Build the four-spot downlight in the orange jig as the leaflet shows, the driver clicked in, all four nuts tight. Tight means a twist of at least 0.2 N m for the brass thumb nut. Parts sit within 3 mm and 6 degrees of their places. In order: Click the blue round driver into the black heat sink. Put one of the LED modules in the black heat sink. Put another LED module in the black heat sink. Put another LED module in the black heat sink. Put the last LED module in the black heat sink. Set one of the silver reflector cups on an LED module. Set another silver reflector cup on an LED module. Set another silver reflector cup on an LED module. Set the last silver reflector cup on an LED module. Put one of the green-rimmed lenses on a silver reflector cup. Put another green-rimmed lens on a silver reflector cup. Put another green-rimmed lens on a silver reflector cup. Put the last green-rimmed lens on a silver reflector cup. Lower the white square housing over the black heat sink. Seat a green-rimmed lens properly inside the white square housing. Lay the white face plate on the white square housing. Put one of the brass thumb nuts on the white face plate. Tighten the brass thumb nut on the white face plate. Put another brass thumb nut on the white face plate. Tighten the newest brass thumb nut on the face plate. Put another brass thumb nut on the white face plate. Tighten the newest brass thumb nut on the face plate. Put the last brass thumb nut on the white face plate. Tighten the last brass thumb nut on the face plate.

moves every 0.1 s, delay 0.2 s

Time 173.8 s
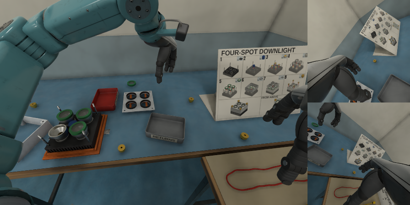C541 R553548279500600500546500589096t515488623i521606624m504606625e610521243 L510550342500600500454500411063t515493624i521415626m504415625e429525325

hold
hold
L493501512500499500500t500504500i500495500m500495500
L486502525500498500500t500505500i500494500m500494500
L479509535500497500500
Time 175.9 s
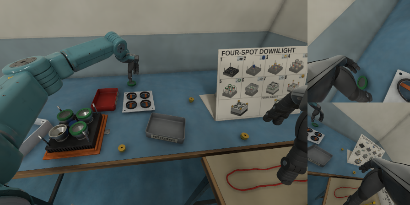C541 R553548279500600500546500589096t515488623i521606624m504606625e610521243 L471592409500600500479500402073t515497624i521409626m504409625e425546326

L493519513501498500500
L497512506
L500506502
L501503500500500500500
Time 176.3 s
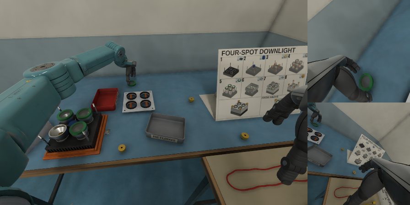C541 R553548279500600500546500589096t515488623i521606624m504606625e610521243 L467600416500600500482500402073t515497624i521409626m504409625e430549327

L501501500
hold
hold
L501505501
L501510501
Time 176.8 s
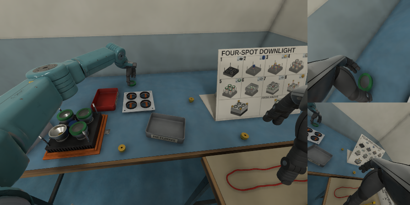C541 R553548279500600500546500589096t515488623i521606624m504606625e610521243 L467601416500600500482500402073t515497624i521409626m504409625e431550327

L501512501e504501501
L501511501t500497500i500502500m501503500
L500507501t500492500i500508500m501508500
L500505500t500488500i500511500m500512500
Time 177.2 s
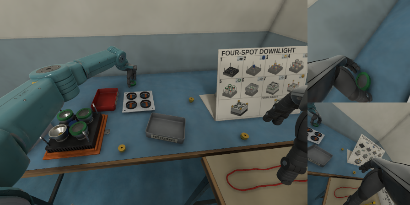C541 R553548279500600500546500589096t515488623i521606624m504606625e610521243 L467605417500600500482500402073t515497624i521409626m504409625e432551327

Lt500488500i500511500m500512500
L500501500t500498500i500501500m500501500
Lt500495499i500503499m500502499
Lt500491499i500505499m500503499
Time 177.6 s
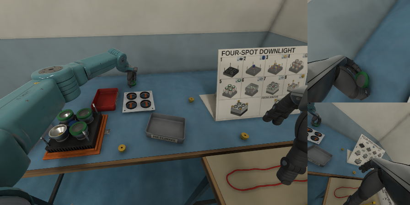C541 R553548279500600500546500589096t515488623i521606624m504606625e610522243 L467607417500600500482500402050t515486625i521420626m504421626e433552327

Lt501488499i500508499m500505499
Lt501489499i500508500m500505500
Lt501489499m500506500
L499493498500502500500m500506499
L497482495500506500500
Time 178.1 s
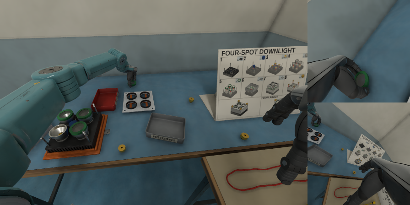C541 R553548279500600500546500589096t515488623i521606624m504606625e610522243 L467607417500600500482500402047t515484624i522421625m504421625e433552327

L494474489500511500500i499507499m500505499
L490472481500515500500
L487475475500518500500
L485477471499520500500
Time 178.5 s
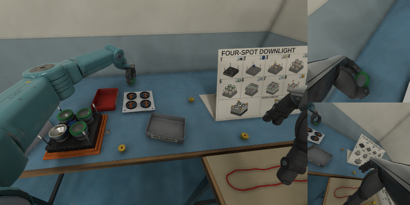C541 R553548279500600500546500589096t515488623i521606624m504606625e610522243 L466600414500600500473500404047t515484624i521422626m504422625e427549326

L484480468499520500500
L484483467499520500500
L483486466499520500500
L483487465499520500500
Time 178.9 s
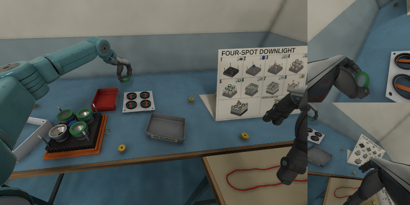C541 R553548279500600500546500589096t515488623i521606624m504606625e610522243 L459590401500600501445500416047t515484624i521422625m504422625e408546318

L483487465499519499500t500488498
L484487465499519499500
L484489466499520500500
L484490467499520500500
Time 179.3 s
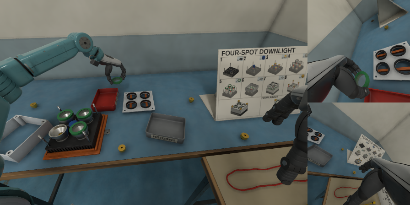C541 R553548279500600500546500589096t515488623i521606624m504606625e610522243 L453585388500600501427500432047t515484624i521422625m504422625e399545312

L483490466499520500500
L483491465499520500500
L483492464499520500500
L483494465499520500500
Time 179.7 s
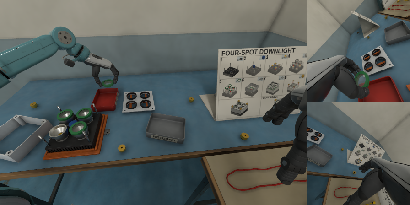C541 R553548279500600500546500589096t515488623i521606624m504606625e610522243 L446580372500600501409500459047t515484624i521422625m504422626e388543302

L483495466499520500500
L483495466499520500500
L483495465499520500500
L483495464499519500500
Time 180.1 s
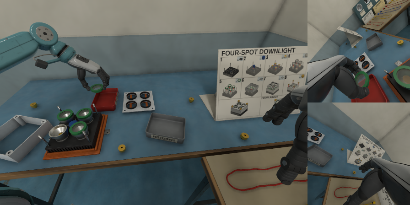C541 R553548279500600500546500589096t515488623i521606624m504606625e610522243 L439577359500600501401500483047t515484624i521422625m504422626e384542296

L482496464499519500500e489498482
L482497465499520500500e490501483
L482498465499520500500e492500483
L483499464499520500500
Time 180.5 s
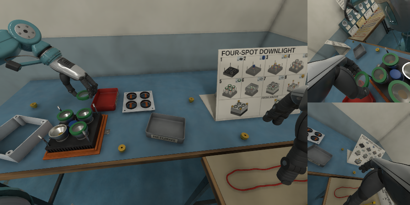C541 R553548279500600500546500589096t515488623i521606624m504606625e610521243 L432575344500600501401500511047t515484624i521422625m504422626e379539288

L483501463499520501500
L484503465499520501500
L484506467499519500500
L485510470499518500500
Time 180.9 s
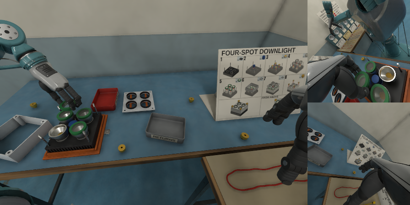C541 R553548279500600500546500589096t515488623i521606624m504606625e610521243 L424574327500600501409499542047t515484624i521422625m504422625e374538277

L488514477499515500500
L493516486499510500500
L497514494499506500500
L499509498
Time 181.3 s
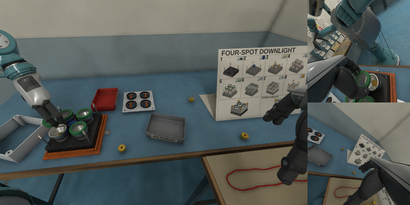C541 R553548279500600500546500589096t515488623i521606624m504606625e610521243 L419578317500600501421500561046t515484624i521422625m504424625e373538272

L500505500
L500502500
hold
hold
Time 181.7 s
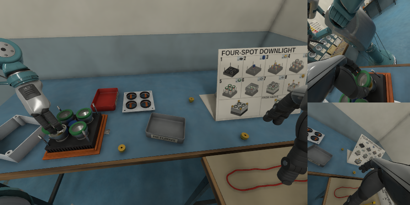C541 R553548279500600500546500589096t515488623i521606624m504606625e610521243 L418583315500600500424500565046t515484624i521422625m504424625e373537271

L501503502
L503506503
L503508502
L502508501
L501507500
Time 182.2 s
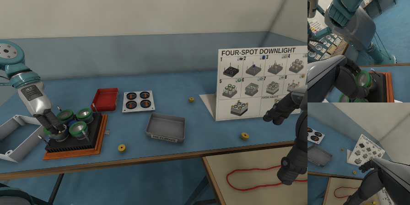C541 R553548279500600500546500589096t515488623i521606624m504606625e610521243 L419584316500600500424500565046t515484624i521422625m504424625e373538272

L500506500
L500504500
L500503500
hold
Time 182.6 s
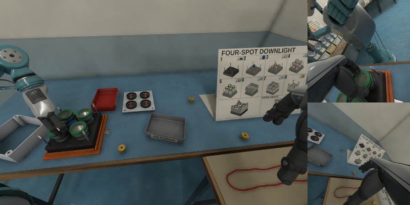C541 R553548279500600500546500589096t515488623i521606624m504606625e610521243 L419587316500600500424500565046t515484624i521422625m504424625e373538272

hold
hold
Lt500494500i500504500m500501500
Lt500501500i500501500m500501500
Li500499500m500499500
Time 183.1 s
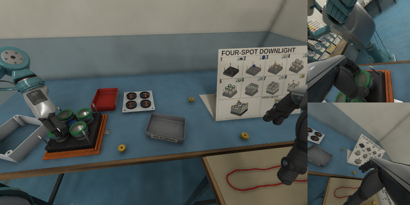C541 R553548279500600500546500589096t515488623i521606624m504606625e610521243 L419588316500600500424500565046t515484624i521422625m504424625e373538272

Lt500501500i500498500m500498500
L500499501t500501500i500497500m500497500
L500498500t500502500i500497500m500497500
L500498500t500507500i500494500m500492500
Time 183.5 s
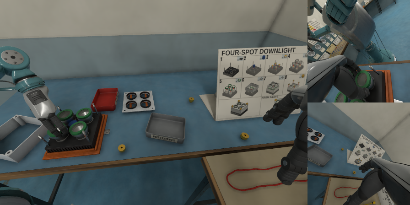C541 R553548279500600500546500589096t515488623i521606624m504606625e610521243 L419588316500600500424500565050t515486624i521420626m504422625e373538272

L500496500i500496500
L500490500t501504500
L500484500
L499481500
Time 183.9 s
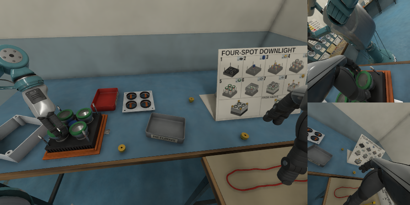C541 R553548279500600500546500589096t515488623i521606624m504606625e610521243 L419586316500600500424500565062t514492624i521414626m504415625e373538272

L500482500
L500489500
hold
hold
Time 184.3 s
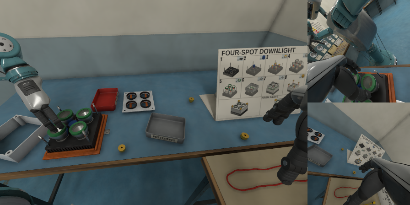C541 R553548279500600500546500589096t515488623i521606624m504606625e610521243 L419579316500600500424500565062t515492624i521414626m504414625e373537272

hold
Lt500502500i500497499
Lt500512500i500486497m500492499
Lt497527496i500470491m500477495
Lt498535488i500465486m500467489
Lt501531483i500471484m501468486
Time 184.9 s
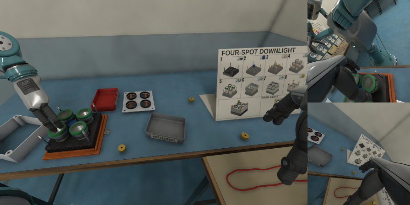C541 R553548279500600500546500589096t515488623i521606624m504606625e610521243 L419579316500600500424500565087t515504624i521400622m504405624e373537273

Lt501519485
Lt501509491i500493495m500488492
Lm500494496
hold
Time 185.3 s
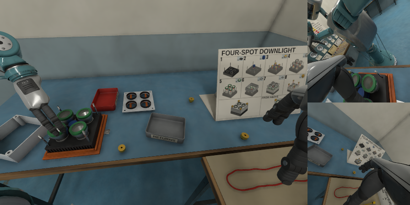C541 R553548279500600500546500589096t515488623i521606624m504606625e610521243 L419579316500600500424500565096t515535607i521371607m504373610e373537273

L494495501500498500500t500495505i500506505m500506506
L482487502500495500500t500489509i500511509m500512510e498502493
L467486503500491500500t500489509i500512510m500512510
L453492503500487500500t500491507i500512509m500513509
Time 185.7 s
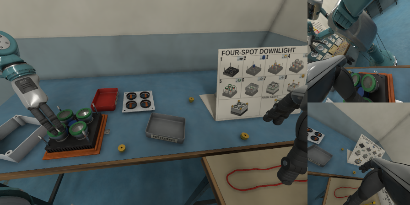C541 R553548279500600500546500589096t515488623i521606624m504606625e610521243 L417577316500600500423500564096t515534609i521373610m504373612e373537272

L446500503500486501500t500494504i500513508m500513508
L445505502500485501500t500495502i500514507m500513505e498492483
L447509502500485501500t500496502i500507504m500506503e499491487
L449513502500485501500t500495503i500505502m500505501
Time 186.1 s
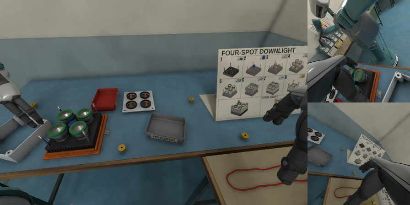C541 R553548279500600500546500589096t515488623i521606624m504606625e610521243 L398575318500600500413501549096t515522618i521389621m504390624e371537265

L453520502500486501500t500493504i500503501
L458527501500487501500t500492504
L469530500501489501500t500495502
L483527500501492501500t500498500i500501500
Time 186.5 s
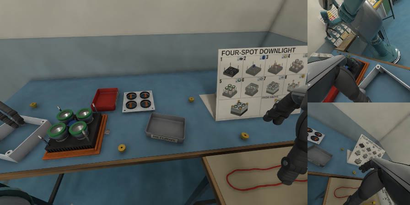C541 R553548279500600500546500589096t515488623i521606624m504606625e610521243 L377581318501600499404501529096t515515622i521396625m504396625e371535262

L494520500500496501500t501495501i500504501m500502500
L499512500t501497501i500499500m499500500
L500506500i500499500m500499500
Li500498500m500499500
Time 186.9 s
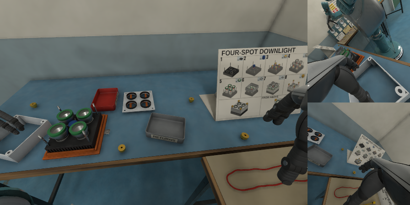C541 R553548279500600500546500589096t515488623i521606624m504606625e610521243 L370591318500600500402500519096t515510623i521399625m504398625e371536262

L501500500
hold
hold
L500509501
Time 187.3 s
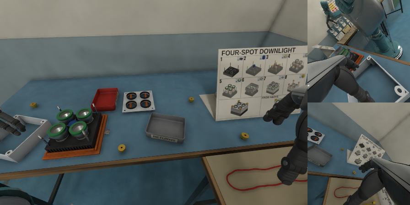C541 R553548279500600500546500589096t515488623i521606624m504606625e610521243 L371592318500600500402500520096t516509624i521397625m504397625e371537262

L499518501
L500523501
L500522500
L500516500
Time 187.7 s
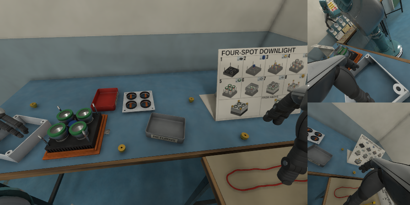C541 R553548279500600500546500589096t515488623i521606624m504606625e610521243 L370597318500600500402500520096t516509624i521398625m504397625e371537263

L500509500t500502500i500497499m500498500
L500504500t500507497i500492496m500493498
Lt499513494i500487493m500487494
Lt500514492i500483490m500485492
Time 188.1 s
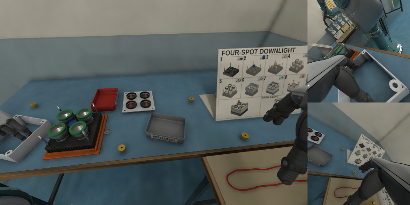C541 R553548279500600500546500589096t515488623i521606624m504606625e610521243 L371603318500600500402500520096t515511623i521397625m504396625e371539264

Lt501517489i500481487m500482488
Lt501522483i500485489m500480486
Lt500526481i500489491m500477486
Lt502531476i500489491m499474484
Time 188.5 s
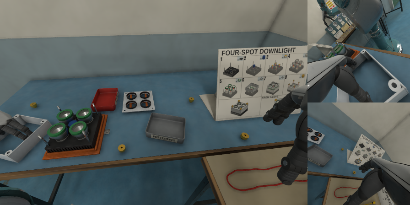C541 R553548279500600500546500589096t515488623i521606624m504606625e610521243 L370603318500600500402500520096t514514621i521382616m504390619e371539264

Lt500535474i500489491m499472484
Lt500538470i500488491m499469482
Lt503541466i500487491m499467481
Lt505543464i500486491m499466479
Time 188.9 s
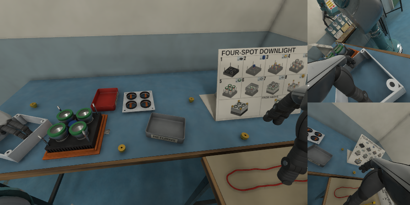C541 R553548279500600500546500589096t515488623i521606624m504606625e610521243 L371603318500600500402500520096t512511621i521379612m505388615e371539264

Lt506544462i500485490m498464477
Lt507545462i500485489m498463475
Lt508545462i500484489m498462475
Lt510546462i500483488m498462474
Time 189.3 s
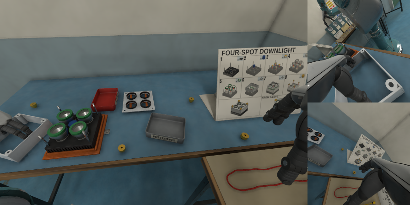C541 R553548279500600500546500589096t515488623i521606624m504606625e610521243 L370603318500600500402500520096t510509621i521378611m505385615e371539264

L500491500t511546461i500483488m498462473
L500476500t512547461i500483488m498463473
L502462499500498500500t512548460i500483488
L506454499500495500500t512548459i500483487m498464472
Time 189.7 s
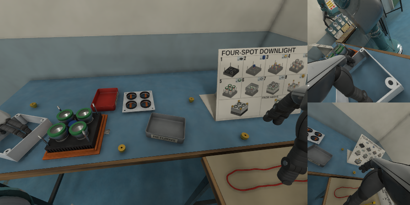C541 R553548279500600500546500589096t515488623i521606624m504606625e610521243 L371600318500600500402500520096t513507622i521375611m505381615e371538263

L514453501500493500500t511549458m498464472
L524455503500493500500t510549458i500484486m497464472
L534461504500493499500t510549458
L543468505500492499500t510550457i499484485
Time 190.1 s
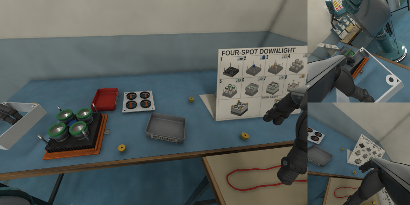C541 R553548279500600500546500589096t515488623i521606624m504606625e610521243 L375582319499600500401499512096t517506623i522374611m505380615e371535259

L548477505500492499500t510550457
L551485505500492499500t510550457i499483486m496465472
L552494505500492499500t510550456i499483486
L553500505500492499500
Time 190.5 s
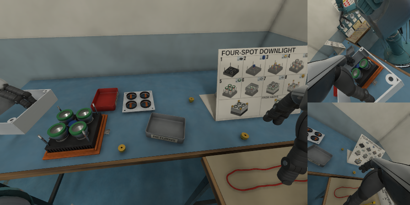C541 R553548279500600500546500589096t515488623i521606624m504606625e610521243 L395569321499600500400499500096t519506623i522374610m505379616e371531255

L552504505501493499500i499483485m496466472
L547508506501493499500
L537511505500494499500t510551455m496466472
L526513504500496498500t511551455i499483485
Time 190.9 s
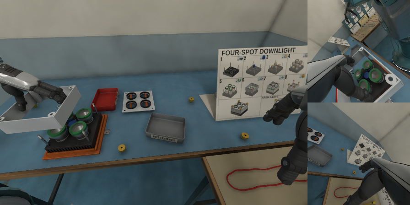C541 R553548279500600500546500589096t515488623i521606624m504606625e610521243 L414570323499600500401499490096t518505623i521373610m505378615e371531256

L514512503t512551455
L506508501m496467473
L502504500t512551455
Lt513551455
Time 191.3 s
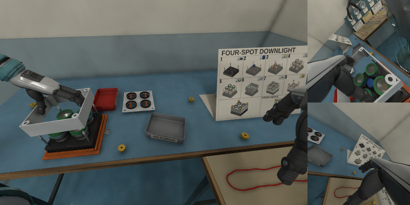C541 R553548279500600500546500589096t515488623i521606624m504606625e610521243 L424575324500600500401500485096t517505623i521373609m504378615e371531259

Li500482485
Lt513551455
Lt513551455
Li500482484m496468473
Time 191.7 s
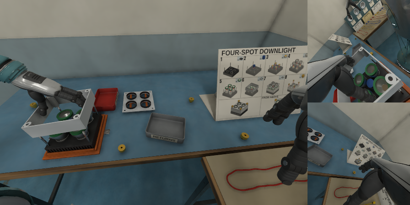C541 R553548279500600500546500589096t515488623i521606624m504606625e610521243 L424575324500600500401500485096t519505623i521373610m504378615e371531259

L499500500501501502500
L498501500502503505500
L498502500502504506500
L500504500501503504500t512551455
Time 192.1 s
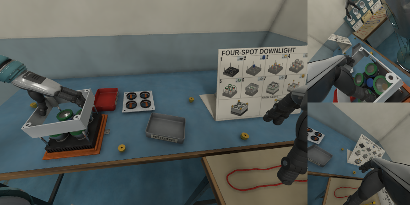C541 R553548279500600500546500589096t515488623i521606624m504606625e610521243 L424575324497600502401497487096t520505623i521373610m504379615e371530259

L500505500
L500506499
L500506499i501482483
L501505499
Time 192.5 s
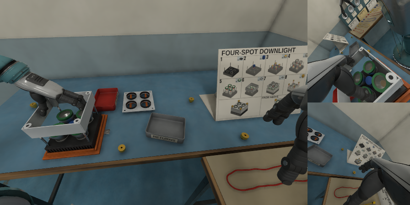C541 R553548279500600500546500589096t515488623i521606624m504606625e610521243 L423577324493600503401494489096t520505623i521373610m504379615e372530260

L501504500
hold
Lm496467474
hold
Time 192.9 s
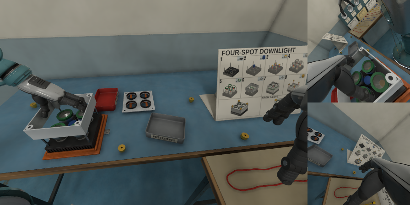C541 R553548279500600500546500589096t515488623i521606624m504606625e610521243 L423579324493600502401493490096t519505623i521373609m504379615e372530260

Lt512551455
L500500499
L500505499m496467473
L500512499t513551454e499504499
L500517499
L500518499
